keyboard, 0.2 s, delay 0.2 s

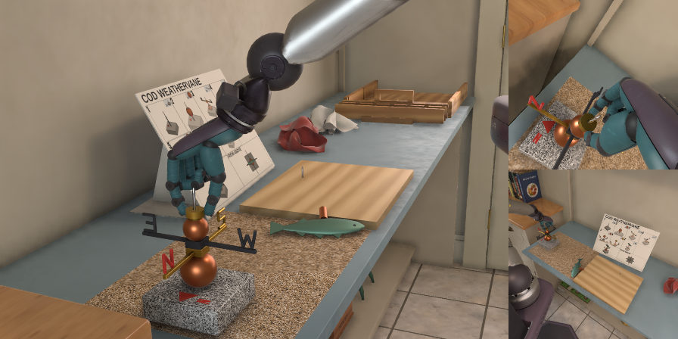R -94 294 823, -3 100 -8, -94 -1 34, 11, tips 9 30 124, 15 67 126, 7 44 71, -10 40 63, -21 40 57. Base. Camera 1257, -1 28 96, 100 3 0

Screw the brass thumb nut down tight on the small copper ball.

> z7 thumb -1 -3 0 index 0 -2 0 middle -1 0 2 ring 0 0 3 little 0 -1 2
